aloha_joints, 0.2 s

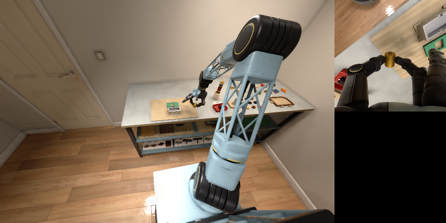R joints 31 32 15 107 -4 39 -65, 676 -185 103, 6 7 -100, 63 77 10, 23, tips 0 -25 175, 30 106 171, 0 21 177, -30 100 174. Torso joints 505. Camera 18 190 804, 66 -12 -75, -18 -98 0
[0.533, 0.565, 0.261, 1.874, -0.077, 0.685, -1.138, 0.15, 0.000, -0.025, 0.175, 0.030, 0.106, 0.171, 0.000, 0.021, 0.177, -0.030, 0.100, 0.174, 0.505]

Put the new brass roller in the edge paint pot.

[0.478, 0.563, 0.289, 1.880, -0.124, 0.698, -1.175, 0.06, 0.000, -0.009, 0.169, 0.030, 0.101, 0.174, 0.000, -0.003, 0.167, -0.030, 0.099, 0.175, 0.505]
